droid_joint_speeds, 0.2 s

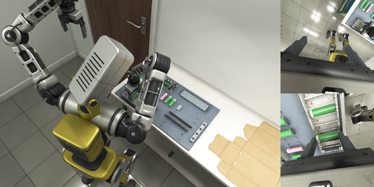R joints 129 -2 -144 107 -47 38 172, 381 -36 57, 0 0 -100, -96 28 0, 64. L joints 163 44 -126 85 -44 115 -145, 344 282 448, 0 0 -100, 0 -100 0, 110. Torso joints 376. Base. Camera -281 -384 1076, 54 25 -80, 44 -90 2

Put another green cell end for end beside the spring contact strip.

[-0.01, -0.01, -0.01, 0.01, -0.01, -0.03, 0.02, 0.45, 0.00, 0.00, 0.00, 0.00, 0.00, 0.00, 0.00, 0.00, 0.000, 0.000, 0.000, 0.00]
